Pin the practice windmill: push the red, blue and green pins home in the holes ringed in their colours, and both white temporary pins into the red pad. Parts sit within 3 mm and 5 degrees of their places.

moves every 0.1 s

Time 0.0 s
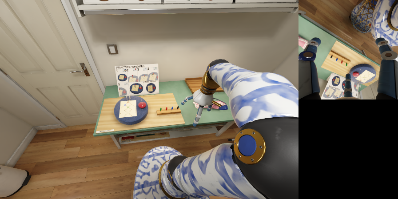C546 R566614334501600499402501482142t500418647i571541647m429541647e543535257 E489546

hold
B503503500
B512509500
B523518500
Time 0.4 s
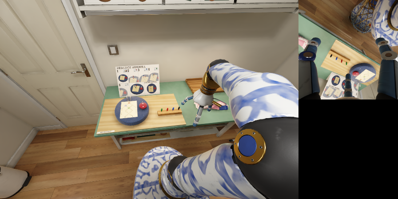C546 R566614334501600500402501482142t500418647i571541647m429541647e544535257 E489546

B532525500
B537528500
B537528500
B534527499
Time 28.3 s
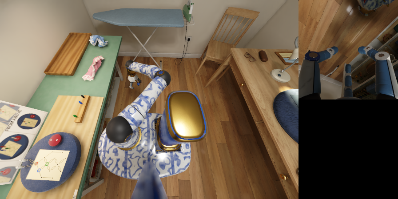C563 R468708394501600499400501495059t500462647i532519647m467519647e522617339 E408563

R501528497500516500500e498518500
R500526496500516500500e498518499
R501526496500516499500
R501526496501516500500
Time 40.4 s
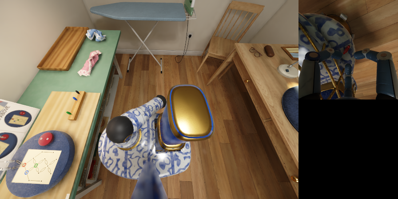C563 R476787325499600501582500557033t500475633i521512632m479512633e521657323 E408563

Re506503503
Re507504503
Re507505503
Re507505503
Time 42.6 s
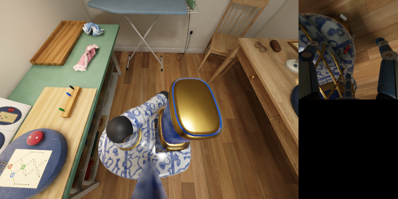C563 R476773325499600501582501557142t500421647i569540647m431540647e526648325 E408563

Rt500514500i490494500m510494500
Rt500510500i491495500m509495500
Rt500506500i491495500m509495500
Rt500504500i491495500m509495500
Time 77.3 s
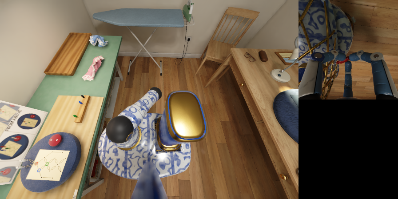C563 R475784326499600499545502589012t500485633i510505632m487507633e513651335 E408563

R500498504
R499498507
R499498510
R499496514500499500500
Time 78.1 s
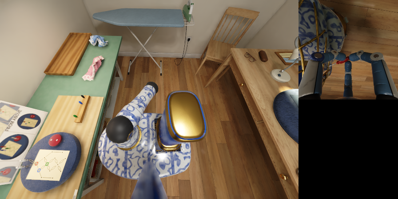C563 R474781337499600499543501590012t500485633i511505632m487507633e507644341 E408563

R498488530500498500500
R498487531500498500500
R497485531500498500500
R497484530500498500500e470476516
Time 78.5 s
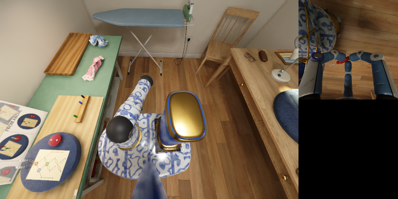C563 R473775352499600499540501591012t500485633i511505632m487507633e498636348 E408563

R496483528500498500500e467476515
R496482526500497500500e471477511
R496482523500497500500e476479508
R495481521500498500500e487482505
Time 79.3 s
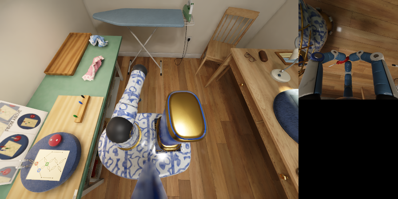C563 R470756372499600499533501594011t500485633i511505632m487507633e489619353 E408563

R496471518500497500500
R497469517500497500500
R497469515500497500500e511481497
R497467513500497500500e512480496
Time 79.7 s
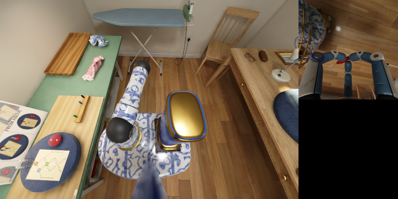C563 R468743379499600499528501596011t500485633i511505632m487507633e493609352 E408563

R496465512500497500500
R496466511499497500500
R496468510499497500500
R497467507500497500500
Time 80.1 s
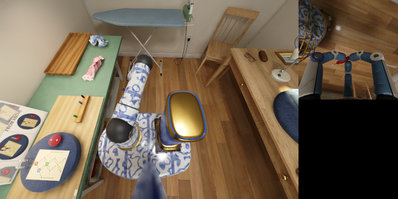C563 R466728384499600499524501597011t500485633i511505632m487507633e496600350 E408563

R497466505500497500500t500503498i499501499m502497498e507477493
R497467502e508478492
R497468501499498500500e506479492
R496468499499497500500e504479492
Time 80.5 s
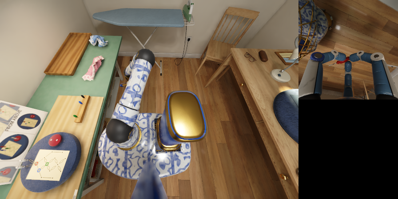C563 R465713384500600499520501598011t500485633i510506631m487507633e499589347 E408563

R496468499500497500500e504478491
R496468500500498500500e504479490
R496467499499498500500
R495466499499497500500
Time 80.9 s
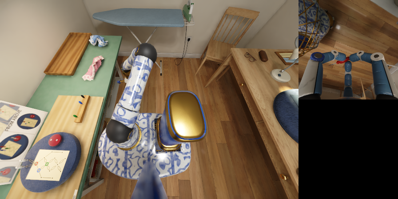C563 R463699384500600499517501599011t500485632i510506631m487507633e500579342 E408563

R495465500i500499501
R496465499500498500500e504481488
R496466498499497500500
R495465498499497500500
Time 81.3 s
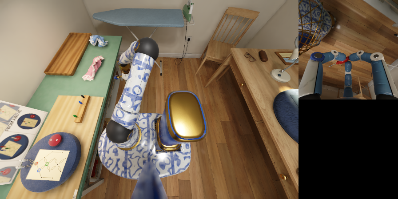C563 R462686384500600499513501599012t500485632i510506632m487507633e501570337 E408563

R495465498
R496468498500498500500
R496471499e503487489
R496473499499498500500
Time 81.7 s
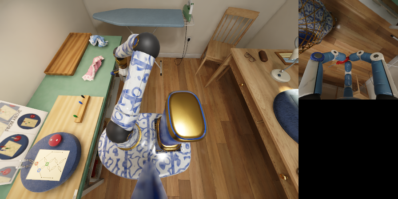C563 R459670383500600499510501600012t500485632i510506633m487507633e501563331 E408563

R497475498
R498479498500499500500
R498482499500499500500
R498486499
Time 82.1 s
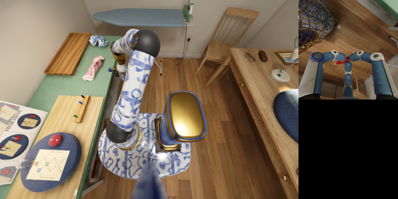C563 R459662382500600499508501600012t500485632i510506633m487507633e501558327 E408563

R498489500
R499492499500499500500
R499496499
hold
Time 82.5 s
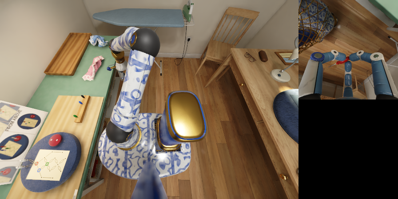C563 R458658382500600499507501600012t500485632i510506633m487507633e500556326 E408563

R500499500
hold
hold
R499499500
R497498499
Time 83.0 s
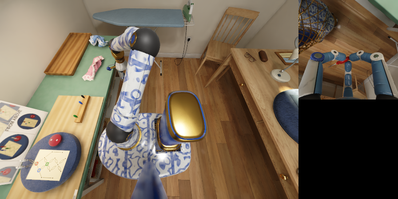C563 R458658382500600499507501600012t500485632i510506633m487507633e500556325 E408563

R494495497500499500500
R492493496500498500500e500499498
R489490495500497500500
R486487494500497500500
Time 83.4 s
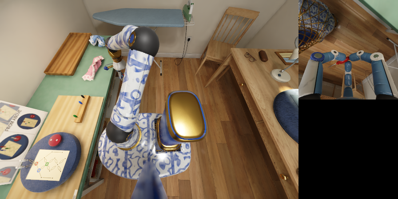C563 R454654380500600499504501600012t500485632i510506633m487507633e499555325 E408563

R482484492500497500500
R480482489499496500500
R478480487499496500500
R476479485500495500500
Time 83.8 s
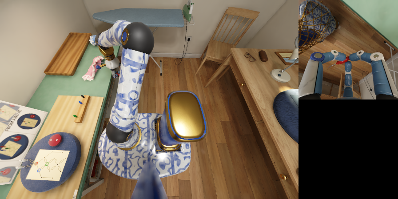C563 R445646375500600499498501600012t500485632i510506633m487507633e495551322 E408563

R473479483500495500500e491491493
R471481480499495501500t500502499i499499499
R471486479499494501500
R471490478500494500500
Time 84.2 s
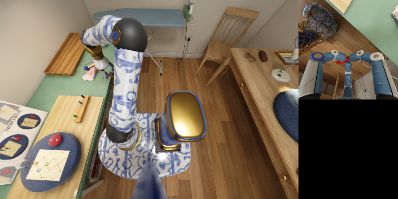C563 R432639367500600499490501599011t500485633i510505632m487507633e491547319 E408563

R471494476500495500500
R471497474499495500500e488496499
R472499472499495500500e489497499
R473499471500495500500e487496497
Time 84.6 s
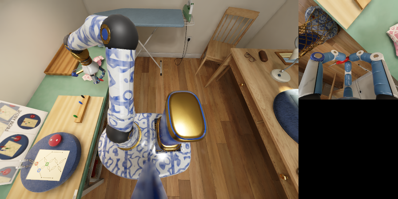C563 R420638355500600499482501598011t500485633i510505632m487507633e484544317 E408563

R472499469500496500500e486495496
R472499468500496501500e485496496
R472499466499496501500e485496496
R473498465499496500500e484496496
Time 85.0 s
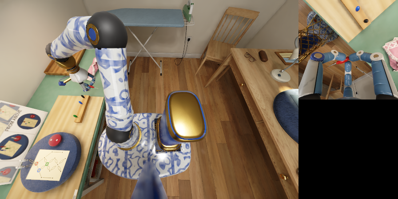C563 R407637341500600499476501597011t500485633i510505632m487507633e477542315 E408563

R473499463500495500500e482497496
R473500463500495500500e482498496
R474500462499496501500e481498497
R475499462499496501500e481498497
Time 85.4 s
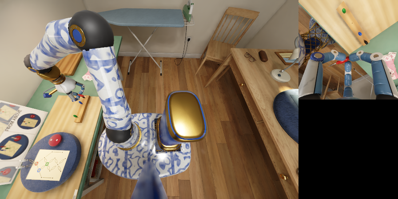C563 R396638324500600499470501595011t500485633i510505632m487507633e469541313 E408563

R477499463499496501500e481499496
R478499464500496500500e481501496
R478499463500495500500
R477499462499495501500
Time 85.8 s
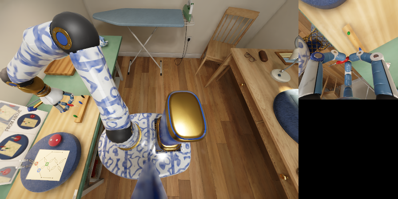C563 R386637308501600499463501593011t500485633i510505632m487507633e460541312 E408563

R478500463499495501500
R478501464500495500500e475505498
R479502464500495500500e475506499
R480502464499495501500e476506497
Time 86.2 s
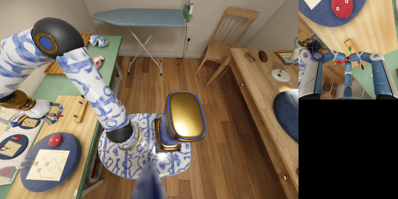C563 R376638292501600499456501590011t500485633i510505632m487507633e449543310 E408563

R481500463499495501500e476506494
R480499463500495500500e475507493
R480500463500495500500e474508492
R481501463499495501500e474508491
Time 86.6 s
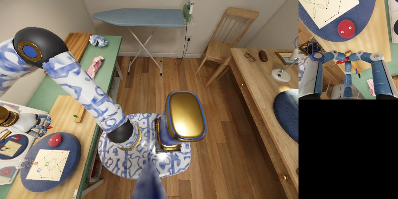C563 R368638276501600499450501586011t500485633i510505632m487507633e437546307 E408563

R482501464499495501500e475509489
R482501463500495501500e474510487
R482502462500495501500e474511485
R484502462500495500500e475511484
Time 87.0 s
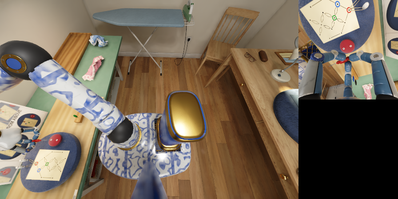C563 R360638260501600499443501582011t500485633i510505632m487507633e426550301 E408563

R486502464499495500500e477511484
R486502466499495501500e479510484
R488501470500496501500e482509484
R490501473500496501500e485509485
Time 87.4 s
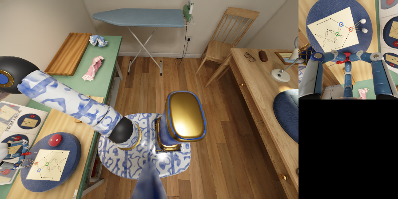C563 R354639246501600499438501578011t500485633i510505632m487507633e416555294 E408563

R492501477500497501500e488508487
R494501480499498500500
R495500485499498500500
R495500489500498501500
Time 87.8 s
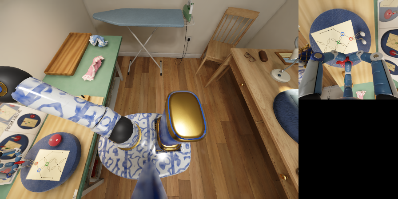C563 R351640238501600499435502576011t500485633i510505632m487507633e411558289 E408563

R497500492
R498499495
R499499498500499500500
hold
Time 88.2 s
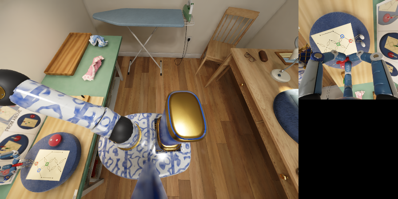C563 R350640236501600499434501575011t500485633i510505632m487507633e410559287 E408563

R500500500
hold
E502500
E513498
E536495
E566491
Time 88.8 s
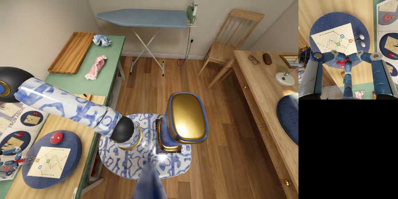C562 R351640244500600499438501579011t500485633i510505632m487507633e413559292 E411563

E597487
E624483
E644480
E658478
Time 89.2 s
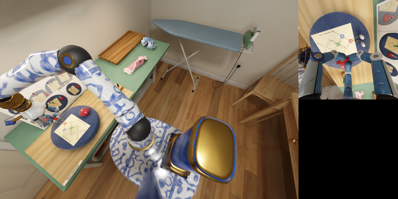C559 R373641312500600499481501598011t500485633i510505632m487507633e450560326 E439559

E662478
E658479
E646480
E627482
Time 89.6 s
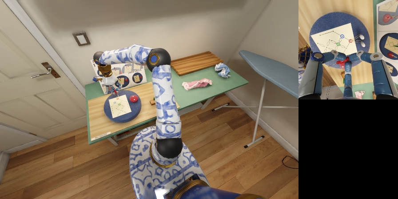C554 R442642371499600499541501591011t500485633i510505632m487507633e513562339 E474554

E601486
E570490
hold
hold
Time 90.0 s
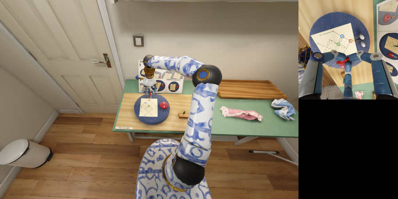C550 R508644384499600500576501565011t500485633i510505632m487507633e558563324 E499550

hold
hold
hold
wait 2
Re497497498
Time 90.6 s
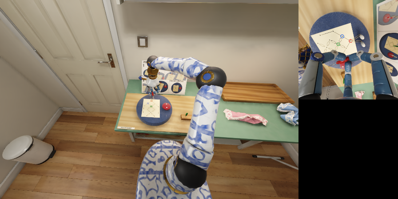C550 R511644383499600500577501564011t500485633i510505632m487507633e560563322 E500550

Re488489494
R500500499e480483490
Re476483488
Re475485489
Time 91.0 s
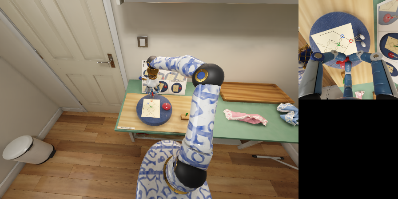C550 R511644383499600499577501564011t500485633i510505632m487507633e552558319 E500550

Re476487490
Re476489491
Re476492491
Re476493492
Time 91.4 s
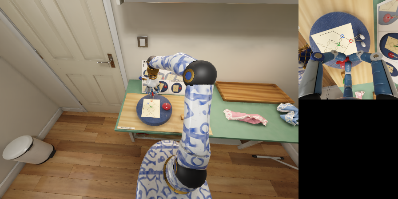C550 R511644383499600499577501564011t500485633i510505632m487507633e542553315 E500550

Re477495493
R500499500e483496494
R500499500501500500500e493498497
R501499501e498498498
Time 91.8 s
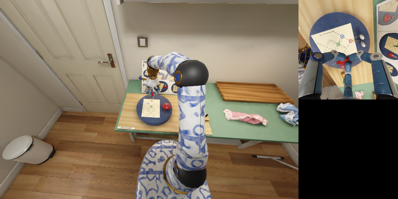C550 R511644383499600500577501564011t500485633i510505632m487507633e535551312 E500550

R501500501502500500500e500498497
R500500500503500500500
R500500499504500501500
R500500500505500501500
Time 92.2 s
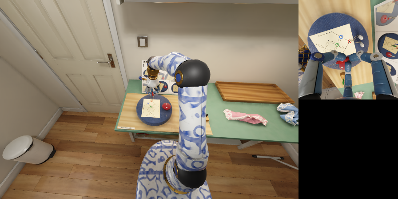C550 R511644384498600504577499564011t500485633i510505632m487507633e535550311 E500550

R500500500505500501500
R500500499505500501500
R500500499506500501500
R501500499507500501500
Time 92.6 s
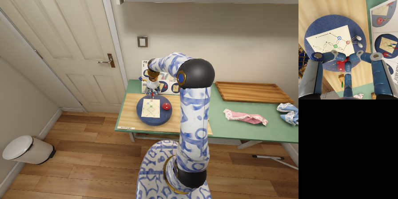C550 R510644384497599512577495564011t500485633i510505632m487507633e536547307 E500550

R501501499508500502500
R500500500508500502500i501500500m503497498
R500500499508500501500
R500500499509500501500
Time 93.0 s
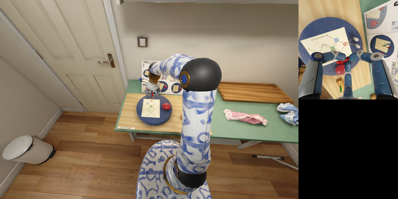C550 R511644384494597524577489563012t500485633i511505632m487507633e536544302 E500550

R500501499510500502500i498500499m503498498
R500501500510500502500
R500501499510500502500
R500501499511500502500
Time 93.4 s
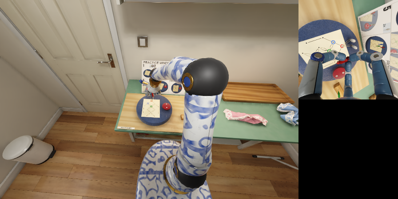C550 R511645384492592538578482560011t500485633i510505632m487507633e536541297 E500550

R500500499511500502500
R500501499511500502500
R500501499511500502500
R500501499512500502500t500503498i500499500
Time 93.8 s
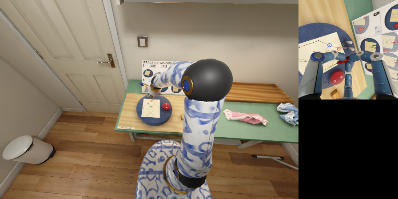C550 R510645384489584553578475557011t500485633i510506632m488507633e534539292 E500550

R500502499512500502500
R500502499511500502500
R500501500511500502500
R501501500512500502500
